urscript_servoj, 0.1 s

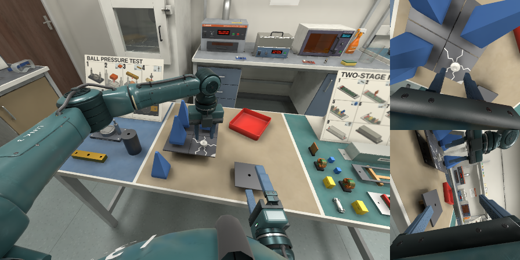R joints 0 43 -64 134 -68 -62 -6, 363 -107 109, 98 17 -4, 4 0 100, 110. L joints 81 18 -83 77 81 -92 74, 524 58 113, 1 0 -100, 27 -96 0, 43. Torso joints 399. Base. Camera 111 15 514, 73 14 -67, 18 -98 0
servoj([0.0034, 0.7459, -1.1232, 2.3414, -1.1855, -1.0857, -0.1003]) # right
rq_move(0) # right
servoj([1.4219, 0.3068, -1.4475, 1.3390, 1.4101, -1.6088, 1.2936]) # left
rq_move(155) # left
set_torso([0.399])
set_base([0.000, 0.000, 0.0000])

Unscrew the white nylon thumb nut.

servoj([0.0027, 0.7466, -1.1237, 2.3380, -1.1889, -1.0842, -0.0953]) # right
servoj([1.4130, 0.2951, -1.4790, 1.3036, 1.4168, -1.5734, 1.2748]) # left
set_torso([0.400])
